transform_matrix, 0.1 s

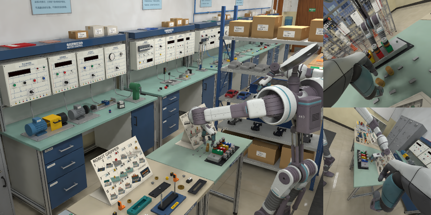R 597 -401 384, 0 0 -100, 17 99 0, 22, tips 24 29 133, 25 88 135, 9 54 92. L 632 157 44, 0 1 -100, 91 41 0, 24, tips 22 -27 153, 22 -89 155, 9 -54 93. Base. Camera -1105 1653 1169, 81 -49 -34, -52 -86 0
right matrix: -0.985 0.170 0.003 0.597 0.170 0.985 0.004 -0.401 -0.002 0.004 -1.000 0.384; gripper: 0.022; thumb: 0.024 0.029 0.133; index: 0.025 0.088 0.135; middle: 0.009 0.054 0.092
left matrix: -0.411 0.911 -0.004 0.632 0.911 0.411 0.006 0.157 0.007 -0.001 -1.000 0.044; gripper: 0.024; thumb: 0.022 -0.027 0.153; index: 0.022 -0.089 0.155; middle: 0.009 -0.054 0.093
base: 0.000 0.000 0.000

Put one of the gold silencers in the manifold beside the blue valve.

right thumb: 0.025 0.029 0.133
left matrix: -0.411 0.912 -0.002 0.632 0.912 0.411 0.006 0.157 0.007 0.001 -1.000 0.032; middle: 0.008 -0.054 0.092
